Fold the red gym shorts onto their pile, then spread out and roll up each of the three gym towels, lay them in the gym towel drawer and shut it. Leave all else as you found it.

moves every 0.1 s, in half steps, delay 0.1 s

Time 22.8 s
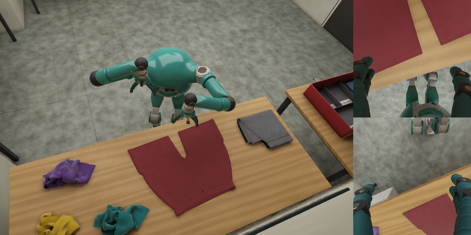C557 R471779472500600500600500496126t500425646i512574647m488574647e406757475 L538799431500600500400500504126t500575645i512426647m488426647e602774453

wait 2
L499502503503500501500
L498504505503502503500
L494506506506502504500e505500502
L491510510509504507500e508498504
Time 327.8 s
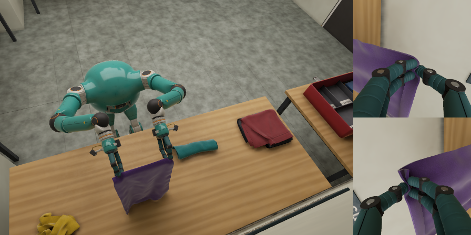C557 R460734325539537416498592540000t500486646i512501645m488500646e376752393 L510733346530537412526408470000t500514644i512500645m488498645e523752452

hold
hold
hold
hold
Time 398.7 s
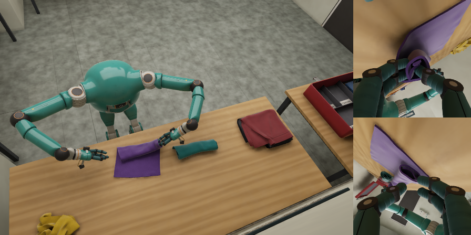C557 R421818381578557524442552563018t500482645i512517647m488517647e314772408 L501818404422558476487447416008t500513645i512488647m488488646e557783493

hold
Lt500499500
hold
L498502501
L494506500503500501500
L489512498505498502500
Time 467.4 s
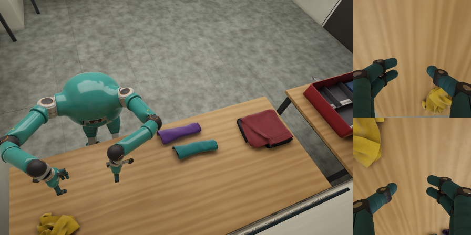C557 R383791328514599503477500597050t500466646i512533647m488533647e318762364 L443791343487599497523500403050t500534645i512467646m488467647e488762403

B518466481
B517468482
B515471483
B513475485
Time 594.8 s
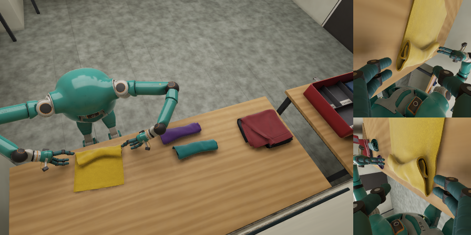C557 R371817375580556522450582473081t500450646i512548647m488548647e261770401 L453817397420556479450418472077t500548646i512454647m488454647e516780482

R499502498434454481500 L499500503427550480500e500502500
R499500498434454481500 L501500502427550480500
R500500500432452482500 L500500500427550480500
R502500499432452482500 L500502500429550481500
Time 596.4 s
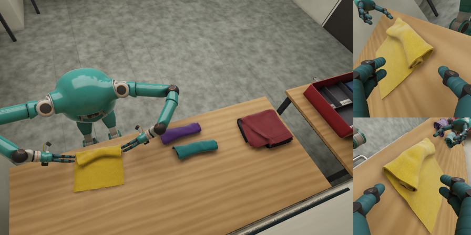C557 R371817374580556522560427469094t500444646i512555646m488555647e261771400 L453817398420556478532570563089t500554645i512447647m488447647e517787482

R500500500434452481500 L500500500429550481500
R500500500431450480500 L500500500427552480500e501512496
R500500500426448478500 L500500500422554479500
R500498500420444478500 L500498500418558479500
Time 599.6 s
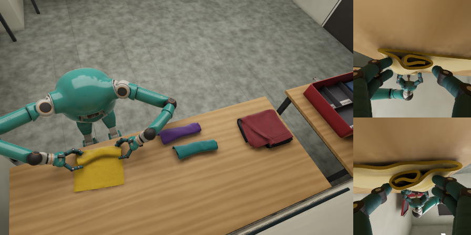C557 R384828377580556522475497597069t500456646i512542646m488543647e268781388 L439829393421556477529503404068t500544646i512458647m488458647e514810473

hold
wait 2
Rt500504500i500496500m500496500 L500500500501498502500t500496500i500504500m500504500e501494504
R500500500502500499500t500512500i500488500m500488500 Lt500488500i500512500m500512500
Rt500512500i500488500 L500500500503498501500t500488500
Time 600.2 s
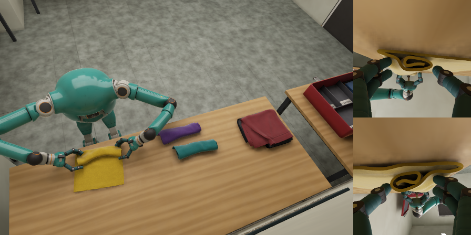C557 R384828377580556522475497597070t500456646i512543646m488543647e268781388 L439829393420556477530503405069t500544646i512458647m488458647e514810474

R498500501503500501500t500512500i500488500m500488500 L500502500t500488500i500512500m500512500
R498500501t500512500i500488500m500488500 Lt500488500i500512500m500512500
R499500498502502499500t500512500i500488500m500488500 L500502500503498501500t500488500i500512500m500512500
R500500500502502499500t500508500i500492500m500492500 Lt500497500i500501500m500501500
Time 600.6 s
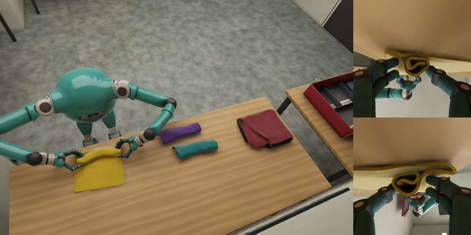C557 R384828377579556523475496597042t500470646i512529646m488529647e268781388 L439829393420556477531504405041t500529646i512471647m488472647e514810474

Rt500512497i500491498m500491498 Lt500488496i500510497m500510497
Rt500522491i500482494m500482494 L501500497t500477491i500519494m500518494
Rt500529486i500476491m500477491 Lt500470486i500525491m500525491
Rt500522489 L500502500t500477489i500520493
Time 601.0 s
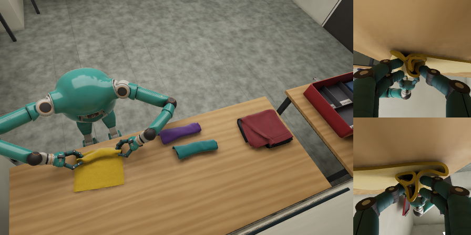C557 R384828377580556523476495597015t500485643i512518645m488517645e268781388 L439829393420556477532505405017t500516643i512481645m488483645e514810474

Rt500514494i500487496m500489496 Lt500485493i500515495m500513496
Rt500509497i500491498m500493498 Lt500491496i500511497m500508498
Rt500504499i500494499m500497500 Lt500495499i500507499m500505500
Rt500502500i500496500m500498500 Lt500497500i500505499m500502500
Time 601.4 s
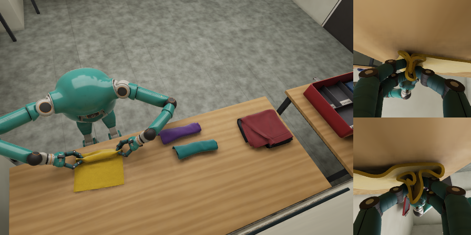C557 R384828377580556523476495597007t500489642i512515645m488512644e268781388 L439829393420556477532505405006t500510642i512486645m488489644e514810474

Rt500501500i500497500m500499500 Lt500499501i500503500m500501501
Rt500500501i500498500m500500501 Lt500500501i500503500m500500501
Rt500499501i500498500 Lt500501501i500502500
Ri500499500m500500501
R499502498503500501500t500501500i500498500m500499500 L500502500503500501500
R499498498506504500500t500509496i500491497m500492497 L500498500506496504500t500491496i500509497m500507497
R500494500513508500500t500519491i500483493m500484493 L498494501511492507500t500481491i500516493m500515493
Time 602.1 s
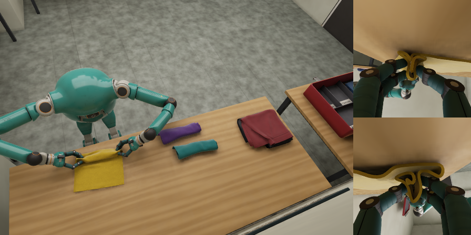C557 R384828377580556523476494597011t500486644i512516646m488514646e268781388 L439829393420555477532506405010t500513644i512485646m488487646e514810474

R499490503515510501500t500526486i500478490m500479490 L499490503513490508500t500475486i500522490m500520490
R498488501518510502500 L500488500513490508500
R500490500522512503500i500479491 L502490499519488510500
R500494500529514502500m500481491 L502494499526486512500
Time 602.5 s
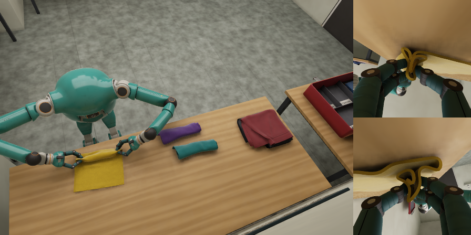C557 R383826377581554524482484597004t500490644i512513646m488510645e267781389 L439827393419553476537516409003t500510643i512488645m488490645e515809475

R500496500531516504500 L502496499530486513500
R499496498532518506500 L500494500531484514500e501490497
R499496498532518506500 L500496500528484513500i500520491
R500496500534516505500 L500496500530484513500
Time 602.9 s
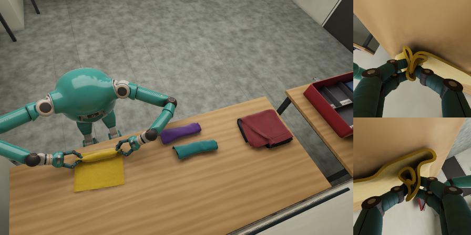C557 R384825377582551526494462592004t500490643i512512645m488510645e267781389 L439826393416550478544538419003t500509643i512488645m488491645e515808474

R500496500534516505500 L502494499530484513500
R500496500531516504500 L502494499530484513500m500518492
R498494501531516504500 L500496500530484513500
R498494501534516505500t500524486 L500496500530484513500t500478487e503486503
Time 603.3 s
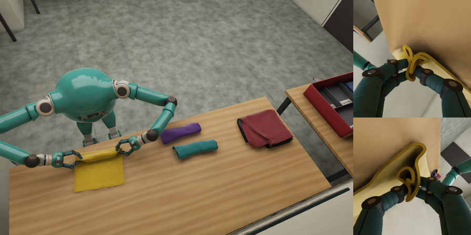C557 R384824377584547528507441580003t500490643i512512645m488509645e267781389 L439824393414547479548559435002t500509643i512489645m488491644e515806474

R500496500534516505500 L502496499529484515500
R500496500532516506500i500480491 L502494499529484515500
R500494500532518506500 L500494500530484513500
R498494501532518506500 L500496500530484513500
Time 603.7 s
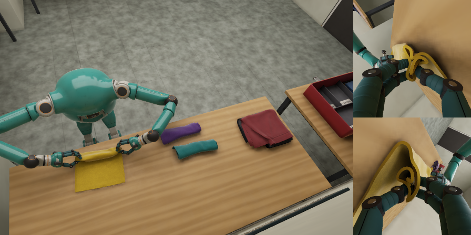C557 R384823377586543528518424562003t500491643i512512645m488509645e266781390 L439823393412543478548576457002t500509643i512489645m488491645e515805475

R498496501532516506500 L500496500530484513500
R500496500532516506500 L503496501530484513500
R500496500533516503500 L501496502530484513500
R498496501533516503500 L501496502530484513500e502484506
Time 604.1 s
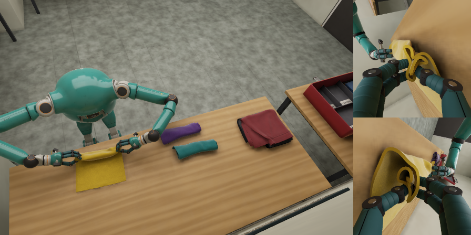C557 R384822377588540527528412539002t500491643i512512645m488509645e266780391 L439822393411540477544588481001t500509643i512490645m488491645e516803476

R497496499532518506500 L502494499530484513500t500478487
R499496498532516506500 L502494499528484513500
R500496500532516506500 L502498499530484513500m500518491
R500498500533514509500 L502500499534486511500e499506504
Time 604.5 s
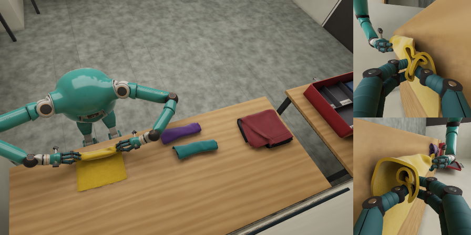C557 R383821376590536525534407513002t500491643i512511645m488509645e265782392 L439821393410536475536593506001t500509643i512490645m488491645e516801478

R499498498533514509500 L502498499533488509500
R499500498533514509500e500506500 L502500499533488509500
R498502501535514509500 L502500499533486509500
R498500501535514509500i500480491 L502498499533486509500
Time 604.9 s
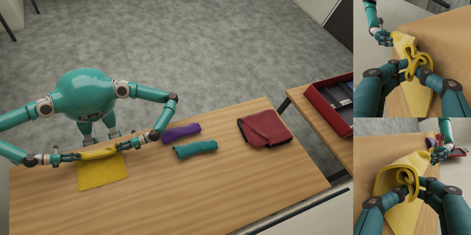C557 R384821376590536525540409486001t500491643i512511645m488509645e264782392 L439821393410536475527591532001t500509643i512490645m488491645e516801478

R499498498533514509500 L502500499533488509500e500502500
R499498498533514509500 L502500499533488509500
R499500498533514509500m500482491 L502500499533486509500i500518491
R499500498533514509500 L502498499533486509500e500498500
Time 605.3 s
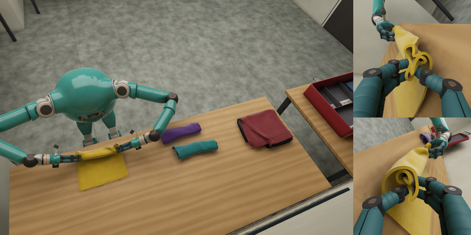C557 R384821376590535525543419460001t500491643i512511645m488509645e264782392 L439821393410535475517581556000t500508643i512490645m488491645e516801477

R499500498533512509500 L502500499535488509500e499508498
R497500499533512509500 L502500499533488509500
R498498501534514511500 L502500499533486509500
R498498501534514511500 L502500499533486509500
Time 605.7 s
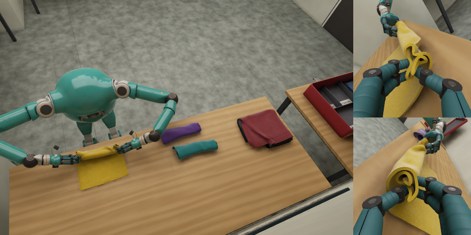C557 R384821376590535525543435437001t500491643i512510645m488508645e264782392 L439821392410535475505565576000t500508643i512490645m488492645e516801477

R499498498533514509500 L502498499533486509500e500504500
R499500498533514509500 L502498499533488509500
R497500499531514510500 L502500499533488509500
R497500499533514509500 L502498499534486507500
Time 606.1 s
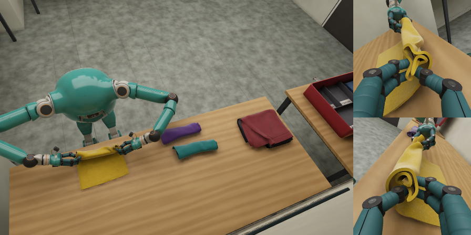C557 R384821376590536524539456419001t500491643i512510645m488508645e264782392 L439820392410535475493544589000t500508643i512491645m488492645e516801477

R500500500533514509500 L502498499535486509500e499502498
R500500500533514509500 L502500499533486509500
R499498498533514509500 L504502499533486509500
R497498499533514509500 L502498499533488509500e500498500
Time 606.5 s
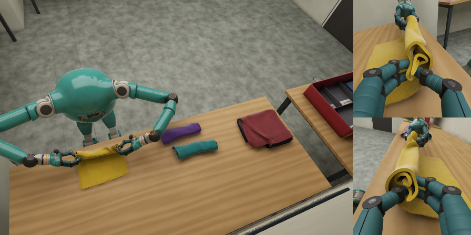C557 R384821376590536524532480407001t500491643i512510645m488508645e264782392 L439820392410536475482520596000t500508642i512491645m488492645e516801477

R497500499533514509500 L502498499533488509500e499504496
R499500498533512509500 L504500499533486509500t500479488
R499500498533512509500 L504500499532486507500
R499500498533514509500 L501500497532488507500
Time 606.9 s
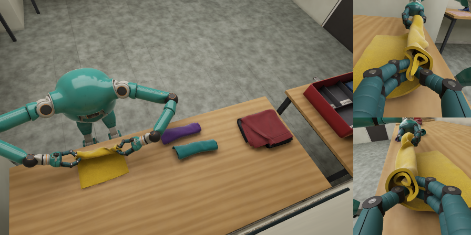C557 R383821376590536524523506403000t500492643i512510645m488508645e264782392 L439820392410535476472494596000t500508642i512491645m488492645e516801476

R497500499533514509500 L501500497535488509500e500502500
R497500499533514509500 L501500497535486509500
R499500498533514509500 L502500499533486509500e500502500
R499502498533514509500 L502500499533486509500
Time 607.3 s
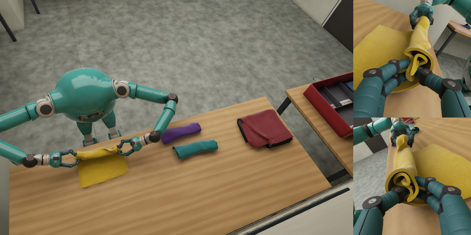C557 R383821376590536524512532406000t500492643i512509645m488508645e264782392 L439820391410536476464468588000t500507642i512491645m488492645e516800476

R499500498533514509500 L502500499533486509500
R499498498533514509500 L501498497533488509500
R499500498533514509500 L501498497533488509500e499504496
R499500498533512509500 L501500497535486509500t500479488i500518492
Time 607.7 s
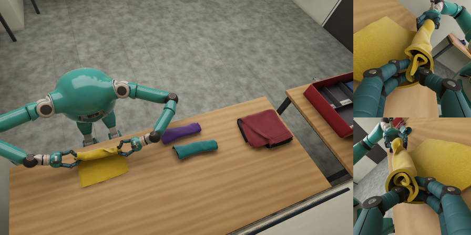C557 R383821375590536524500555416000t500492643i512509645m488508645e264782392 L439820391410536476459446573000t500507642i512491645m488492645e516800475

R499500498533512509500 L502502499535486509500
R499500498533514509500m500482491 L502500499532488507500e500502500
R498500501533514509500e495504504 L502500499533488509500m500518491
R498500501533514509500 L502500499533488509500t500479487
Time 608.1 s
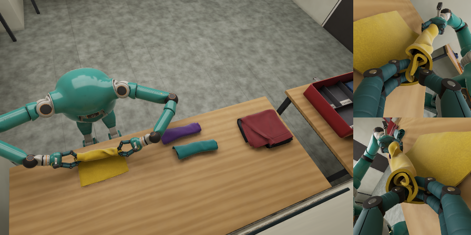C557 R384821375590536524488573433000t500492643i512509645m488508645e265782392 L440820390410536476457427553000t500507643i512491645m488492645e516800475

R499502498535514509500 L501500497533486509500
R499500498533514509500 L501500497533486509500i500519491e500502500
R499500498522508507500 L502500499523492505500
hold
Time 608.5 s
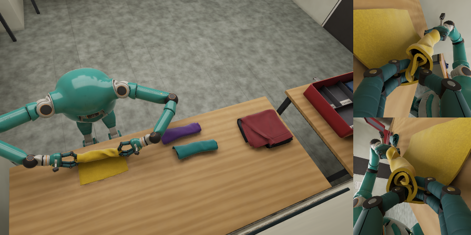C557 R383821375590536523477587456000t500492643i512509645m488508645e264782392 L440820390410535476459413528000t500507643i512491645m488493645e516800475

hold
hold
hold
R500500500512506504500 L501500502514492503500
R500500500527510509500 L501500502527486505500
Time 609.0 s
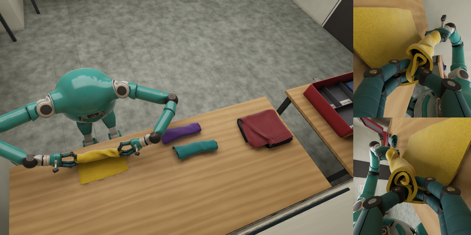C557 R384821375590537524475588458000t500492643i512509645m488508645e265782392 L440820390410536477459412525000t500507643i512491645m488493645e516800474

R499500498530512513500 L501500502532486506500
R499502498529512511500 L501500502532486506500
R499502498529514511500 L501500502532484507500
R501500497530512513500 L501500502532484506500
